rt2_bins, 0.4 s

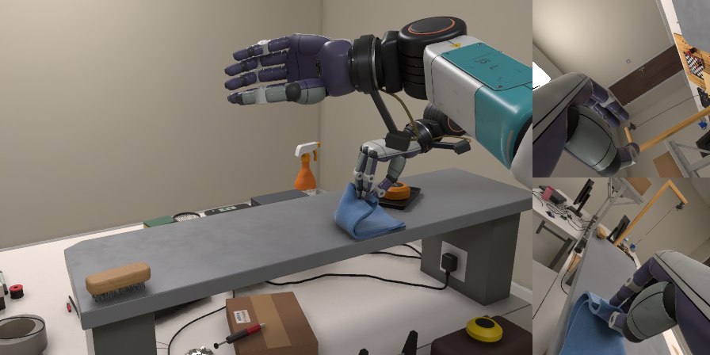R 582 -263 72, 34 23 -91, 76 51 41, 2, tips 15 36 123, 21 54 121, 4 52 124, -13 48 120, -28 50 106. L 698 108 312, 83 54 -15, -54 84 0, 30, tips 15 -25 122, 21 -70 123, 4 -70 123, -12 -71 120, -28 -72 108. Camera 486 720 409, 27 -91 -30, -96 -28 -1

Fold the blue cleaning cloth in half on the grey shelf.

0 106 111 107 135 116 126 255 128 128 128 128 135 130 128 128 128 128 128 128 128 128 128 128 128 128 128 128 128 172 128 128 128 128 128 128 128 128 128 128 128 128 128 128 128
